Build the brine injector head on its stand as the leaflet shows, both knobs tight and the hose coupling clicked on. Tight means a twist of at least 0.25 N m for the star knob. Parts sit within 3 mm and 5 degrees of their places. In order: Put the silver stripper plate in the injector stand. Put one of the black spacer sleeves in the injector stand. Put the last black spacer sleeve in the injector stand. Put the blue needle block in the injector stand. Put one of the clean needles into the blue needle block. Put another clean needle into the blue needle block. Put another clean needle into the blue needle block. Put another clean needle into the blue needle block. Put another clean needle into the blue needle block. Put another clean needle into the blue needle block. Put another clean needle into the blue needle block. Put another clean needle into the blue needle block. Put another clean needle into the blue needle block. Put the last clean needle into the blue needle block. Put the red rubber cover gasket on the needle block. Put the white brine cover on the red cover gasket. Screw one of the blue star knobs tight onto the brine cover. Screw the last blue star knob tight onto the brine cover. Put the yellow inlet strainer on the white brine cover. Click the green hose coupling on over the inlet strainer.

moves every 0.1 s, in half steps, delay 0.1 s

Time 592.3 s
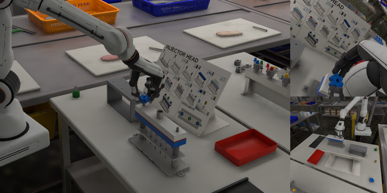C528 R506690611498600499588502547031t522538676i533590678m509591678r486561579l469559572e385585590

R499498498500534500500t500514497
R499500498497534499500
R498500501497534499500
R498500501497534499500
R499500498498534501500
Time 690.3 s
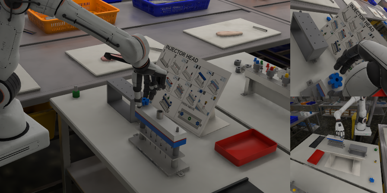C528 R505692610501600498540501592058t521527676i534606678m509606678r486557594l470556584e401589587

R498500501501464504500
R498500501501464502500
R498498501501464502500
R498498501501464502500
R498500501499464503500
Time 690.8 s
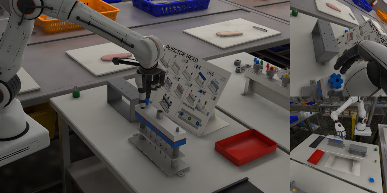C528 R506692610502600499506501600058t521527676i534606678m509606678r486557594l470556584e411593586

R498500501499464503500
R498500501499464503500
R497500499499472503500
R497500499501480502500
R496500501501490502500
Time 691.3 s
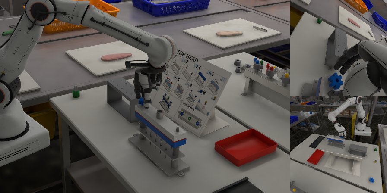C528 R506692610502600499474501596058t521527676i534606678m509606678r486557594l470556584e420597587

hold
R498498501498500501500
R497498499
hold
R498498501500502500500
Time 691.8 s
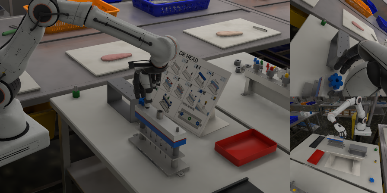C528 R506692611501600499469501595058t521527676i534606678m509606678r486557594l470556584e422598587

R497498503500504500500t500502500i500498500m500498500
Rt500505500i500495500m500495500
Ri500495500m500495500
Rt500504500i500494500m500495500
Rt500504500i500494500m500495500
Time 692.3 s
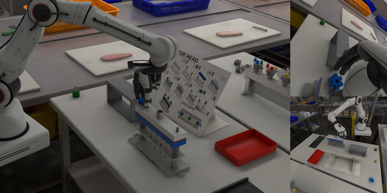C528 R506692611501600499471501596050t521530676i534602678m509602678r486557594l470556584e421598587

Ri500494500m500495500
Rt500504500i500494500m500495500
Rt500504500i500494500m500495500
Rt500499500i500494500m500495500
Rt500499500i500494500m500495500
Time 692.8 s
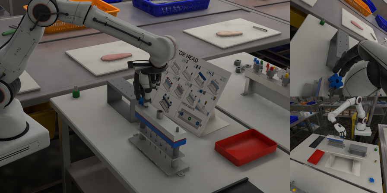C528 R506692611501600499471501596038t521535677i534593678m509594678r486557594l470556584e421598587

Ri500499500m500495500
Rt500503499i500498499m500499499
Rt501510498i499496498m500497498r500500498l500500498
Rt501515497i499493498m500495497r500500496l500500496
Rt501511498m500495498r500500496l501500496
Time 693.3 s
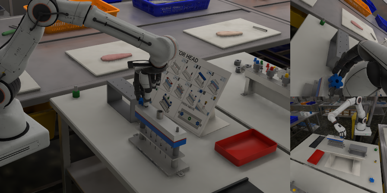C528 R506693611501600499471501596034t521535676i534590678m509591678r486557593l470556583e421598587

Rr500500496l501501496
R497498499500506500500r500500496l501501496
R500498500500512500500r500501496
R500498500500522500500r500501496l500501497
R499498498499532498500r500501496l500501497
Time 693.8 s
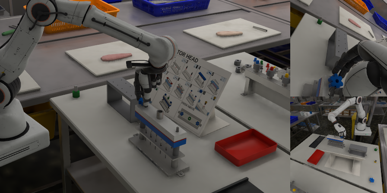C528 R506693611500600499477501597033t521536676i534590678m509591677r486558586l470557577e421598587

R497498499501536497500r500501496l500501497
R497498499501538497500t501512498i499493498m500494498r500501496l500501497
R499498498499538498500t501514498i499492498r499501497
R499498498499536498500t502514497m500493498r499502498l500501498
R497498499499536498500
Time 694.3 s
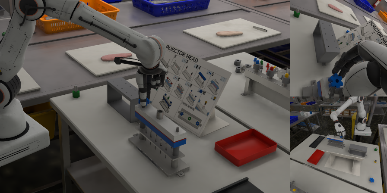C528 R506693611500600499511501599033t521536676i534590678m509591678r486559580l469559573e412593586

R497498499501538497500r500502499
R497498499501538497500
R499498498499536498500
R499498498499536498500
R497498499499536498500
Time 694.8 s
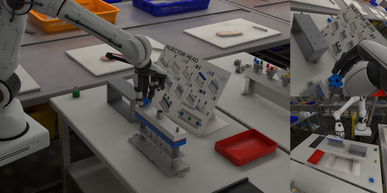C528 R506693611499600499545501589032t521537676i534590678m509591678r486561580l469559572e402589587

R497498499499536498500
R497498499499538498500
R497498499499536498500
R499498498497536499500
R499498498497538499500
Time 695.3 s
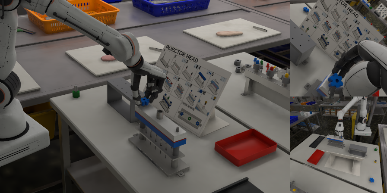C528 R506693611499600499573501568032t521537676i534590678m509591678r486561579l469559572e392587589

R497498497499536498500
R497498497499528498500
R497498499498520501500
R497498499498510501500
hold
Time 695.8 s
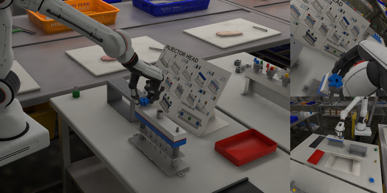C528 R506693611499600499589501546032t522537676i534590678m509591678r486561579l469559572e386585590

hold
R497498499500506500500
R497498499500514500500
R497498499498524501500
R497498499498532501500
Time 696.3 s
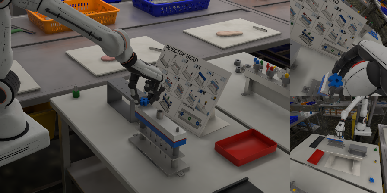C528 R506693611499600499592501539032t522537676i534590678m509591678r486561579l469559572e384585590

R497498497500536500500
R497498497500536500500
R497498497498534501500
R497498497498532501500
R497498497498534501500
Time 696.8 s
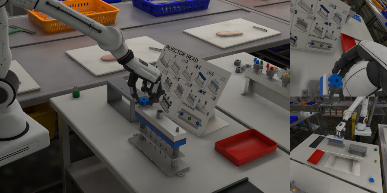C528 R506693611499600500600501507032t522537676i534590678m509591678r486561579l469559572e381585590

R497498499498536501500
R497498499498536501500
R497498497498538501500
R497498497496538501500
R497498499496536501500
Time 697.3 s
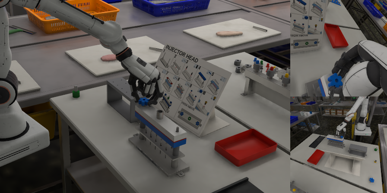C528 R505693611499600501596501473032t522537676i534590678m509591678r486561579l469559572e381585591

R497498499498538501500
R497498497498538501500
R497498497498538501500
R497498497498536501500
R497498497499536503500
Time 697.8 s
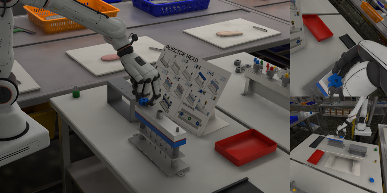C528 R505692611499600500580501440032t522537676i534590678m509590678r486561579l469559572e386586594

R497498499501536502500
R497498499500530500500
R497498499498520501500
R497498499499512503500
Rt501511498m499495498
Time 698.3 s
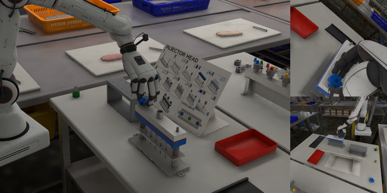C528 R505693611499600500561501421032t522537676i534590678m509590678r486561579l469559572e393587597

Rt501508499i498493498m499496498
Rt501510498m499495498
Rt501512497i498492497m500494497
R497498499500504500500t500514497i499491497
R497498499500510500500t500513497
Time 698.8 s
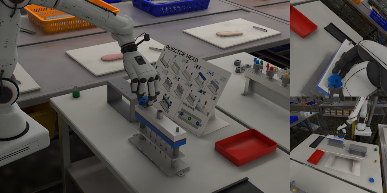C528 R505693611499600500560501420032t522537676i534590678m509590677r486561579l469559572e394587597

R497496499500520500500
R497498499500530500500
R497498499500536500500
R497498499500536500500
R497498499500536500500
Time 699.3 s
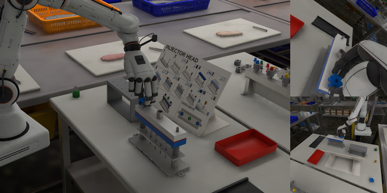C528 R505693611499600501538501408032t522537676i534590678m509590677r486561579l469559572e399589600

R497498499500536500500
R497498497499538503500
R499496496499536503500
R497496497500536500500
R497498497500536500500
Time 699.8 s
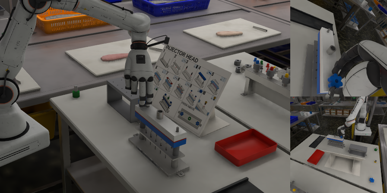C528 R506693611499600501504501400032t521536676i534589678m509590677r486561579l469559572e409593604

R497498499500536500500
R497498499500538500500
R497498499501538502500
R499496498501536502500
R499496498500536500500
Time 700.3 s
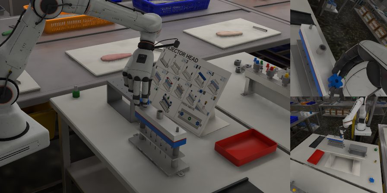C528 R506693611500600501468501405032t521537676i534589678m509590677r486561579l469559572e418598607

R497498499500536500500t503514497
R497498499500536500500
R499498498500536500500
R499498498501532502500
R499498498503522501500
